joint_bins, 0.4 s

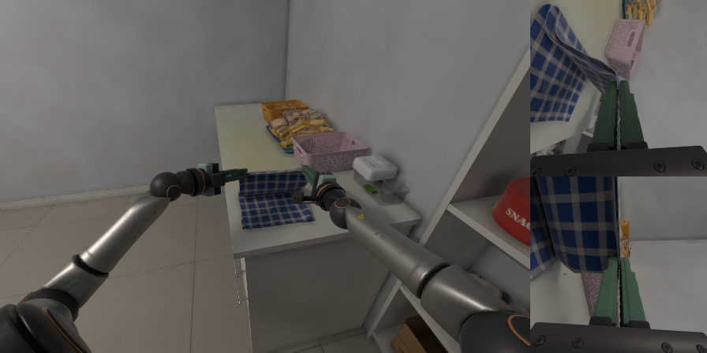R joints 78 -18 -94 33 -28 -8 -148, 667 247 888, 71 70 -12, 18 -2 98, 3. L joints 1 50 15 112 -120 42 104, 549 396 890, 94 -19 -27, 32 26 91, 3. Torso joints 196. Head 32 33. Camera 116 47 1237, 71 45 -54, 53 -85 0

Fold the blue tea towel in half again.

126 129 129 130 126 127 128 17 126 127 128 128 130 126 125 17 128 128 128
